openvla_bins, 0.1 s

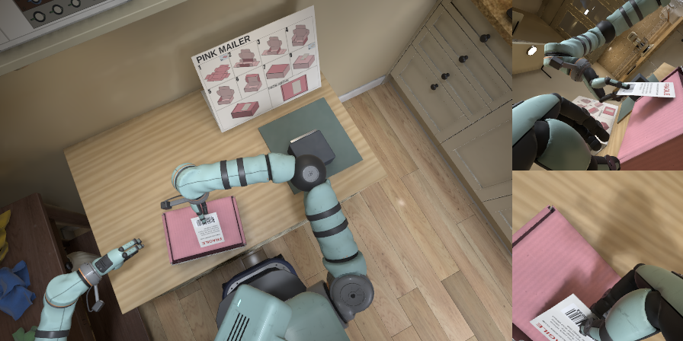R -156 143 926, 18 88 44, -15 -41 90, 0, tips 12 33 104, 16 40 105, 4 41 104. L -342 226 900, 43 -15 89, -61 68 41, 17, tips 13 -25 105, 18 -54 105, 4 -54 105. Base. Camera 1940, 0 -27 -96

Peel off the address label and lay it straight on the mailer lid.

127 127 130 128 128 128 0 128 128 128 128 128 128 128 128 128 128 128 128 128 128 128 54 128 128 128 128 128 128 128 128 128 128 128 128
